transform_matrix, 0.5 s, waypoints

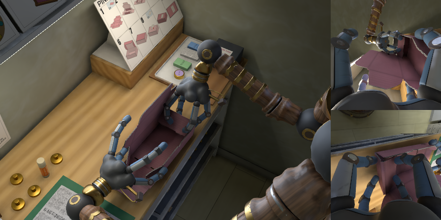R 555 -72 854, 3 46 -89, 75 57 32, 71, tips 0 -46 177, 45 0 177, 1 44 177, -45 0 177. L 581 130 927, -17 -98 9, -71 5 -71, 195, tips 0 108 174, 107 0 178, 0 -107 179, -113 -1 175. Base. Camera 171 737 1983, 32 -56 -77, -85 -53 4
right matrix: -0.658 0.752 0.032 0.555 0.678 0.574 0.459 -0.072 0.327 0.324 -0.888 0.854; gripper: 0.071; thumb: 0.000 -0.046 0.177; index: 0.045 0.000 0.177; middle: 0.001 0.044 0.177; ring: -0.045 0.000 0.177
left matrix: -0.688 -0.706 -0.166 0.581 0.181 0.054 -0.982 0.130 0.702 -0.706 0.090 0.927; gripper: 0.195; thumb: 0.000 0.108 0.174; index: 0.107 0.000 0.178; middle: 0.000 -0.107 0.179; ring: -0.113 -0.001 0.175
base: 0.000 0.000 0.000

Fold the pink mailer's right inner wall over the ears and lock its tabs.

right matrix: -0.658 0.753 0.027 0.556 0.713 0.610 0.346 -0.073 0.244 0.246 -0.938 0.849; gripper: 0.069; thumb: 0.000 -0.045 0.178; index: 0.045 0.000 0.178; middle: 0.000 0.044 0.177
left matrix: -0.686 -0.708 -0.167 0.581 0.183 0.055 -0.982 0.130 0.704 -0.704 0.092 0.927; gripper: 0.194; thumb: 0.000 0.106 0.174; ring: -0.110 0.001 0.178
